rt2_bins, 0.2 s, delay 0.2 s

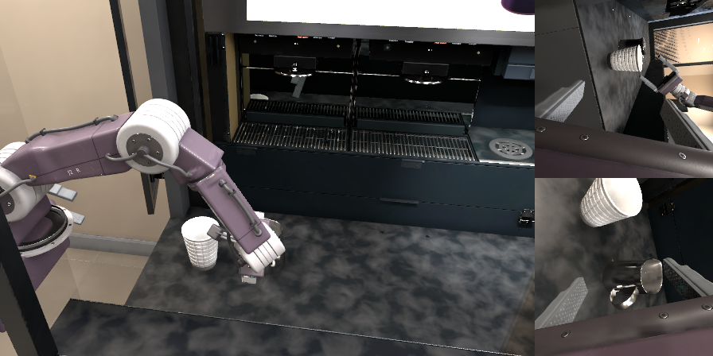R 247 -555 133, 72 21 -66, 68 -1 73, 110. L 317 -102 136, -4 -96 -26, -36 -23 91, 110. Camera -543 -725 857, 82 14 -56, 16 -99 -1

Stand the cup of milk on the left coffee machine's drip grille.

0 132 152 122 185 141 89 0 128 128 128 128 128 128 0
